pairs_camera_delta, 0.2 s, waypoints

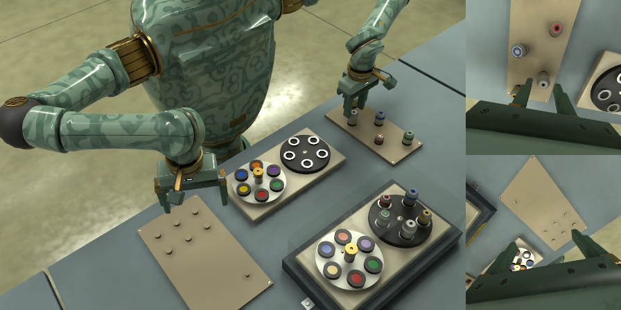R -77 99 894, 8 67 74, -99 14 -1, 108. L 342 -130 1220, 8 66 74, -81 48 -34, 43. Camera 1764, -8 -67 -74

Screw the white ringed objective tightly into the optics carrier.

R: position x=+0 y=+0 z=-1 rotation rx=+0.0 ry=+0.3 rz=+0.4 | L: position x=+1 y=+8 z=+9 rotation rx=-0.3 ry=-0.5 rz=-0.2 grip=+1
